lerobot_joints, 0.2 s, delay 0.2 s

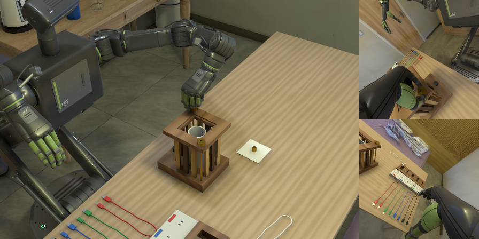R joints 7 116 31 116 -70 79 -143, 369 -326 306, 0 0 -100, 100 0 0, 96, tips 15 -12 123, 21 106 124, 4 106 125, -13 107 122, -28 104 102. L joints 102 33 -80 65 128 -96 -65, 510 146 211, 0 0 -100, 27 96 0, 9, tips 15 -29 124, 16 -62 125, 7 -44 71, -10 -40 63, -21 -39 57. Torso joints 249. Base. Camera 1195 -808 1128, -47 61 -64, 80 59 -3
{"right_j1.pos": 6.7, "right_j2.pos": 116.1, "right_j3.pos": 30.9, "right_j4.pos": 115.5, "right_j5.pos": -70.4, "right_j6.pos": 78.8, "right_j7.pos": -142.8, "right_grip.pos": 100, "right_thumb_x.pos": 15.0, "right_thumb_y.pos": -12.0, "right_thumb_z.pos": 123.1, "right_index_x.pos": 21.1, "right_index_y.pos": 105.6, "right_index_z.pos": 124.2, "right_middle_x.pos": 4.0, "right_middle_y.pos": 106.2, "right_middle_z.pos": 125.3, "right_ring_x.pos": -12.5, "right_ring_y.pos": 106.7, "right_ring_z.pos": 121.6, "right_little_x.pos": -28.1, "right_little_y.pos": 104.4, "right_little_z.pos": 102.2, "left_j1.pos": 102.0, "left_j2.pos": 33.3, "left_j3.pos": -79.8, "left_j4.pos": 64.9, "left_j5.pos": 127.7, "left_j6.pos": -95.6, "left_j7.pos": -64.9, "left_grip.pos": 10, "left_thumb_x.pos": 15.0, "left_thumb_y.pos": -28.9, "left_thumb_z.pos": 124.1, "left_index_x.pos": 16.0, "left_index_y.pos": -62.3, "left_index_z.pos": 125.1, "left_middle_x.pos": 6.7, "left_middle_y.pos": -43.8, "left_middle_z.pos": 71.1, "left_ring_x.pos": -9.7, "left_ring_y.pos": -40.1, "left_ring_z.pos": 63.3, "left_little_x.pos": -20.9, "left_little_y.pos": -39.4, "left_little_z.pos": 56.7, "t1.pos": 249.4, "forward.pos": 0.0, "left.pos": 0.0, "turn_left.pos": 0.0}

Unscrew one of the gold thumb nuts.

{"right_j1.pos": 6.8, "right_j2.pos": 115.9, "right_j3.pos": 30.7, "right_j4.pos": 115.8, "right_j5.pos": -70.6, "right_j6.pos": 78.7, "right_j7.pos": -142.7, "right_grip.pos": 100, "right_thumb_x.pos": 14.9, "right_thumb_y.pos": -11.9, "right_thumb_z.pos": 123.1, "right_index_x.pos": 21.1, "right_index_y.pos": 105.6, "right_index_z.pos": 124.3, "right_middle_x.pos": 3.9, "right_middle_y.pos": 106.2, "right_middle_z.pos": 125.3, "right_ring_x.pos": -12.6, "right_ring_y.pos": 106.7, "right_ring_z.pos": 121.6, "right_little_x.pos": -28.2, "right_little_y.pos": 104.3, "right_little_z.pos": 102.2, "left_j1.pos": 105.9, "left_j2.pos": 43.7, "left_j3.pos": -84.8, "left_j4.pos": 84.1, "left_j5.pos": 118.5, "left_j6.pos": -75.1, "left_j7.pos": -30.3, "left_grip.pos": 0, "left_thumb_x.pos": 16.8, "left_thumb_y.pos": -46.6, "left_thumb_z.pos": 118.3, "left_index_x.pos": 18.2, "left_index_y.pos": -46.8, "left_index_z.pos": 119.4, "left_middle_x.pos": 6.7, "left_middle_y.pos": -43.9, "left_middle_z.pos": 66.8, "left_ring_x.pos": -9.7, "left_ring_y.pos": -40.1, "left_ring_z.pos": 59.0, "left_little_x.pos": -20.7, "left_little_y.pos": -39.4, "left_little_z.pos": 54.0, "t1.pos": 250.8, "forward.pos": 0.0, "left.pos": 0.0, "turn_left.pos": 0.0}
